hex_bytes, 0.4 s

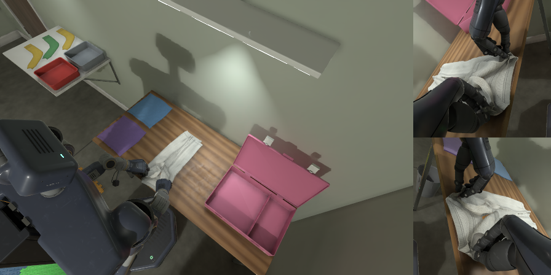R -180 1136 301, 3 100 4, -16 -3 99, 0, tips 14 41 125, 22 52 126, 3 51 123, -13 47 122, -28 49 109. L -304 1136 391, 3 100 5, -99 4 -15, 0, tips 16 -43 124, 22 -59 125, 4 -57 126, -13 -51 121, -27 -53 109. Base. Camera 1161, 5 87 49, 100 -6 0

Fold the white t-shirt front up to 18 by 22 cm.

800800800800800800C5E7C25568EA822A148928039268307F394A80C7F592E80D800800800800800800C177C3AA58ED80A67C85B7F56C68388007018067F571D807800800800
